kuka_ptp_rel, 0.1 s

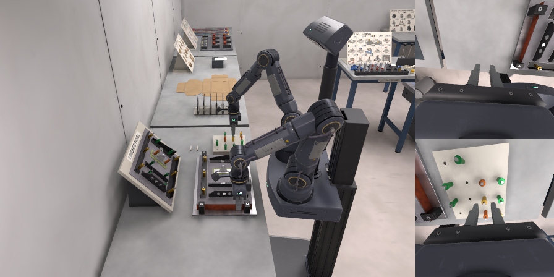R joints 11 26 -22 109 -12 37 -29, 379 -400 944, 0 1 -100, 13 -99 -1, 28. L joints -14 -5 -33 120 -25 60 1, 299 355 1074, 0 0 -100, 13 -99 0, 22. Torso joints 590. Base. Camera 255 1279 1966, 14 -83 -54, -99 -15 -3

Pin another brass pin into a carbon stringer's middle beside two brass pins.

; hold
